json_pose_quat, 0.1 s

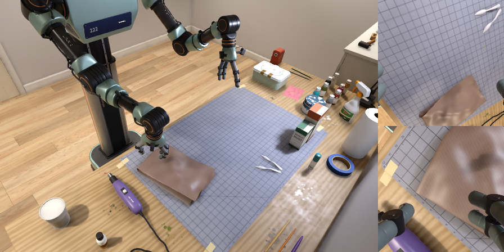R 573 -151 139, -25 5 -97, 70 70 -14, 59, tips 0 -38 146, 12 38 147, -12 38 146. L 591 291 302, 30 -13 -94, 87 -37 33, 124, tips 0 71 145, 12 -70 146, -12 -70 147. Camera 1114 -515 916, -49 52 -70, 70 71 4
{"right": {"position": [0.573, -0.151, 0.139], "rotation": [0.124, -0.387, -0.913, 0.026], "gripper": 0.059, "thumb": [0.000, -0.038, 0.146], "index": [0.012, 0.038, 0.147], "middle": [-0.012, 0.038, 0.146]}, "left": {"position": [0.591, 0.291, 0.302], "rotation": [0.140, 0.823, 0.543, 0.090], "gripper": 0.124, "thumb": [0.000, 0.071, 0.145], "index": [0.012, -0.070, 0.146], "middle": [-0.012, -0.070, 0.147]}}

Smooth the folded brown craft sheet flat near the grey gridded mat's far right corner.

{"right": {"position": [0.564, -0.148, 0.130], "rotation": [0.141, -0.321, -0.936, 0.041], "thumb": [0.000, -0.039, 0.146], "middle": [-0.012, 0.038, 0.147]}, "left": {"position": [0.590, 0.291, 0.302], "gripper": 0.123, "middle": [-0.012, -0.070, 0.146]}}
